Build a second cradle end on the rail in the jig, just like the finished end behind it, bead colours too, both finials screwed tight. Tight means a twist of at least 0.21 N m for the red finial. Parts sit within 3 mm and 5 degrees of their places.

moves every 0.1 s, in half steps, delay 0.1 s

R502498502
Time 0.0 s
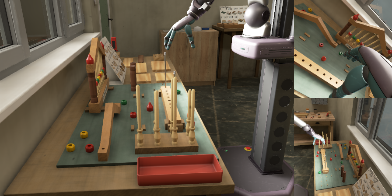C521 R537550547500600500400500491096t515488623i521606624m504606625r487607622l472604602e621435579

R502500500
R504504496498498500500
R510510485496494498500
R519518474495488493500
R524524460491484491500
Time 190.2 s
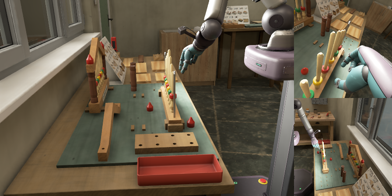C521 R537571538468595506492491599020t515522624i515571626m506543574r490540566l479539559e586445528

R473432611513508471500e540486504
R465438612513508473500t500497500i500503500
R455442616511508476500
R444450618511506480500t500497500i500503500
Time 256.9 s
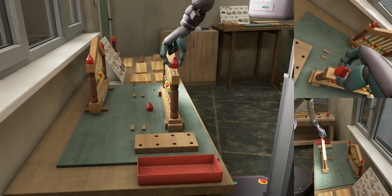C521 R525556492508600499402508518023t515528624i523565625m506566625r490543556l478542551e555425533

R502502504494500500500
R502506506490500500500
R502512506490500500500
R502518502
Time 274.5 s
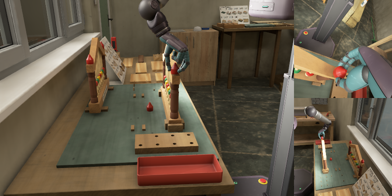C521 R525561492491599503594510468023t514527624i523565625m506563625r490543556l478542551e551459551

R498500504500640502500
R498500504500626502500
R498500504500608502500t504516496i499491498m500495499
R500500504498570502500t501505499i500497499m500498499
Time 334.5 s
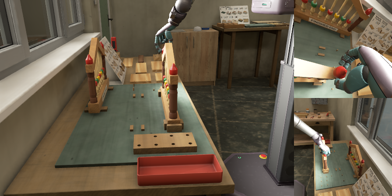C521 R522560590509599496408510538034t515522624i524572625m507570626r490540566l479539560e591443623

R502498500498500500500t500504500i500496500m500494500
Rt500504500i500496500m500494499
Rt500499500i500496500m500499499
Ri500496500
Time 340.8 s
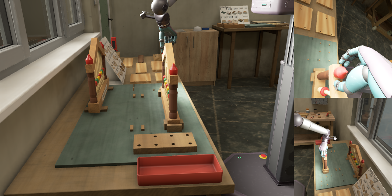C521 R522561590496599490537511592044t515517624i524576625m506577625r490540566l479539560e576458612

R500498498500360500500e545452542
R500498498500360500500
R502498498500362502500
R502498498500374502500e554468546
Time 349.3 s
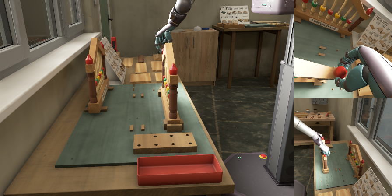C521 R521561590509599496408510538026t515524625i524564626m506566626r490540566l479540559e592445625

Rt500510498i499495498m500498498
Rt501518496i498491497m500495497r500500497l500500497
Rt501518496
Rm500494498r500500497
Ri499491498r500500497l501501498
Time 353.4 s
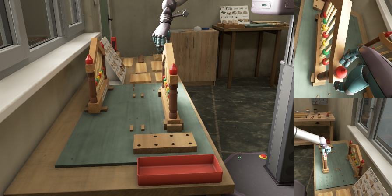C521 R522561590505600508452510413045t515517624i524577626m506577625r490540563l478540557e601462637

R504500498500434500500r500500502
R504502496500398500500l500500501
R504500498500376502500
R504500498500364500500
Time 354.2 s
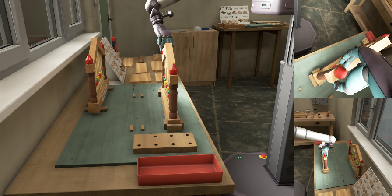C521 R522561590493599508559510420045t515517624i524577626m506577625r490540566l479539560e585474624

R504496500502358498500
R502498500502358498500
R500498502502358500500
R500496502502358500500
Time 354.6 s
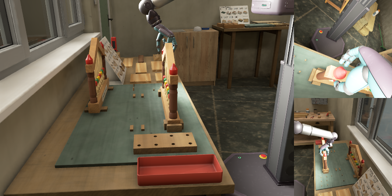C521 R522561590489599500599511491045t515517624i524577626m506577625r490540566l479539560e576472614

R500496504502358500500
R500498504502360500500
R500498504502360500500
R500498502502360500500
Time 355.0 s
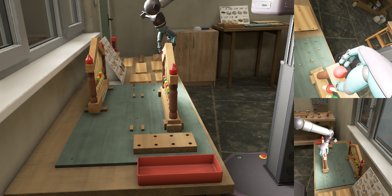C521 R522561590492599492572511569045t515517624i524577626m506577625r490540566l479539560e575464611

R500498500502360502500e529448529
R500498498500360502500
R500498500500360500500
R500498498500360500500e552456548
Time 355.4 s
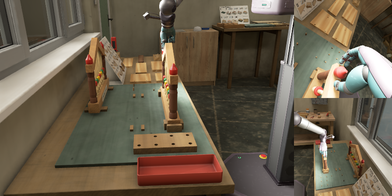C521 R522561590500599489496511599045t515517624i524577626m506577625r490540566l479539560e579455615

R502500498500362500500
R502500498500374502500
R502498500500392502500t500505500i500495500m501495500e547474538
R502498500498430502500
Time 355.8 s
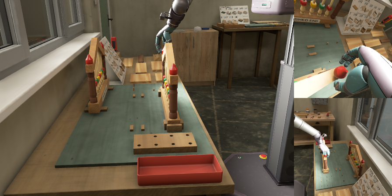C521 R522561590508599493430511571045t515517624i524577626m506577625r490540566l479539560e588447622

R502498500498466502500t500505500i500495500m500495500
Rt500505500i500494500m500495500
Rt500504500i500495500m500495500
Rt500504500i500494500m500495500
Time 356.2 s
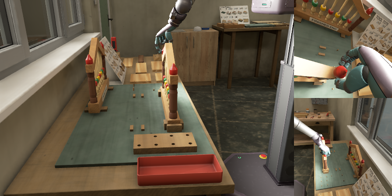C521 R522561590510599496408510538033t515523625i524570626m506571625r490540566l479539560e592445626

Rt500505500i500494500m500495500
Rt500505500i500499500m500495500
Rt500505499i499497499m500498499
R502498498t501512497i499494498m500495498r500500498l500500498
Rt502518494i499490497m499493496r500500497
Rt501514496i499492498m499494497l501500497
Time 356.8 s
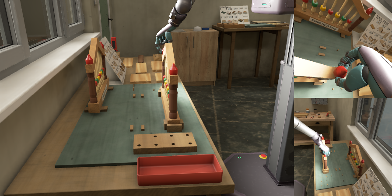C521 R522561590509599496408510538025t515527625i524566626m507566625r490540566l479539559e592445626

Rt501515496i499491498m500492497r500500497l501501497
Rm500492498r500500497
Rt501516496i499491498r500500497l500500498
Ri498491497r500500497l500500498
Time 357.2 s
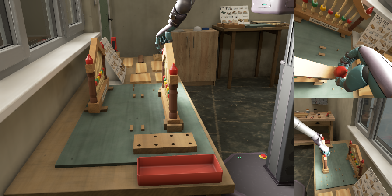C521 R522561590509599496408510538023t515527624i524565626m506565625r490540561l479540555e592446626

Rt502517495l500500498
Ri498491497m500492497r500501497l500501498
R502498500500504500500t502518495l500501498
R502498500500532500500i499490498
R502498500500566500500t502519495m500491497r500501499l500501499
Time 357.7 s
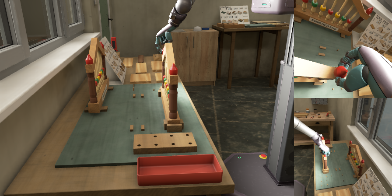C521 R522561590509599496408510539023t515527624i524565625m506565625r490541558l479540552e592446626

R502498500500602500500t502519494i499490497l500501499e457526467
R504498500500624498500t502520494i498490497r500501499
R504498500500638498500t503521493m499490496r499501499e446542454
R506498500500642498500
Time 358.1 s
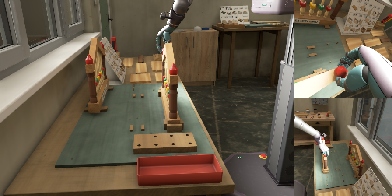C521 R522561590506599491438510578023t514527624i524564626m507565625r490542557l478541551e586449621

R506498500500642498500i498490497r500501499
R506498500500642498500e459554461
R506498498500642498500
R506498498500642498500
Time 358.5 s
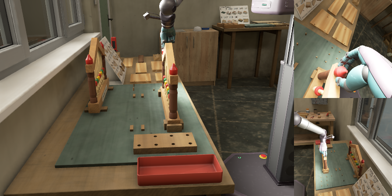C521 R522561590497599489518511598023t514527624i524564626m506565625r490543556l478542551e578457613

R506498496500640498500
R506498496498640500500e492558498
R504498496498640500500
R504498496498640500500
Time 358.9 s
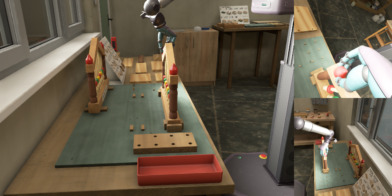C521 R522561590491599495585510551022t515527624i524564626m506565625r490543556l478542551e574466610

R502498496500640500500
R500498498500640500500t502518495i499491497m500492497
R500498498500640500500t502515496i499493498m500493498
R500498498498640500500
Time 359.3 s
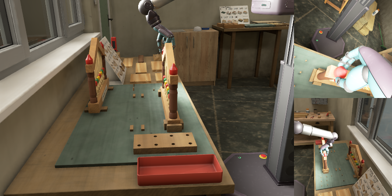C521 R522561590490599504595510470023t515527624i524564626m506565625r490543556l478542551e577473615

R500498498500640502500t502516496i498492498
R500498496500642502500t502517496m499492497
R500498498500642502500t503520494i498491497m499491496
R500498498498638502500t503522493i498490496m500490496
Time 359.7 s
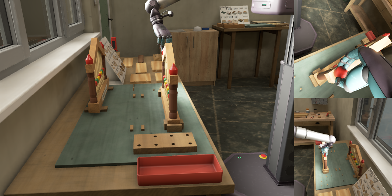C521 R522561590496599510540511409023t515527624i524564626m506565625r490543556l478542551e588473627

R500498498498626500500i498490497
R500498498498608500500t502516496i499492498m500493498
R502498498498570502500t500505499i500497500m499498499
R502498498500536502500t500499500i500501500m499501500
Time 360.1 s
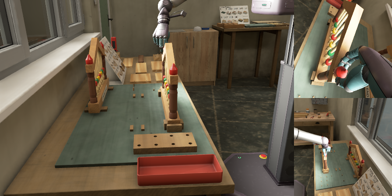C521 R522562589504599509465510407023t515527624i524564625m507565625r490543556l478542551e600466636

Rt500497500i500503500m500503500
Rt501495500i500506500m500505500
R502498500t501490500i500512500m500511500r500500503l500499504
Rt500493500i500510500m500509500r500499503l500499503
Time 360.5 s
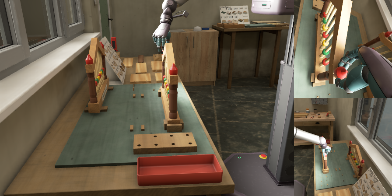C521 R522561589505600508451510413029t515523625i524567626m506568625r490543556l478542551e601463637

Rt500496500i500506500r500498507l501498506
Rr500499503l500499503
Rt500501500l500500503
R502498498500494500500r500500502l500500502
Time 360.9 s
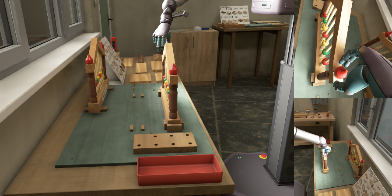C521 R522561590505600509451510413045t515517625i524576626m506577625r490541561l478540556e601462637

R502498498500466500500l501499503
R504498498500434500500
R504500498500400500500r500500502
R504500500500378500500
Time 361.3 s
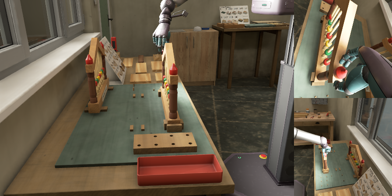C521 R522561590503599509466510406044t515517625i524576626m506577625r490541564l479539559e600466636

R504500500500366500500r500500502
R504500498500362500500
R506498498500362500500r500499501
R506498498502362500500
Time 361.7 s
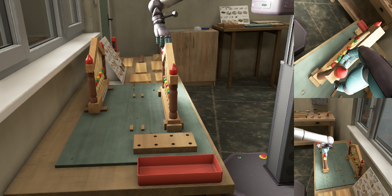C521 R522562590495599509540510409044t515517625i524576626m506577625r490541566l479539560e589474628

R504498500502362500500
R502496502502362500500
R500496502502362498500
R500498502502362500500
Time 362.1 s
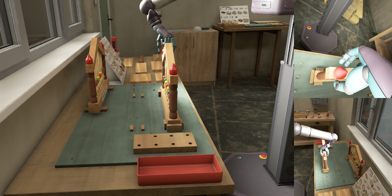C521 R522562590489599502594511467044t515517625i524576626m506577625r490540566l479539560e578474616

R502500502504362500500
R500498502502362502500
R500498502502362500500
R500498502502362500500
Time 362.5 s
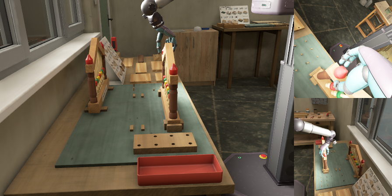C521 R522562590490599494588511547044t515517625i524576626m506577625r490540566l479539560e575468611

R500498502502362500500e517454519
R500498500502362500500
R500498500500362500500
R500498498500362502500
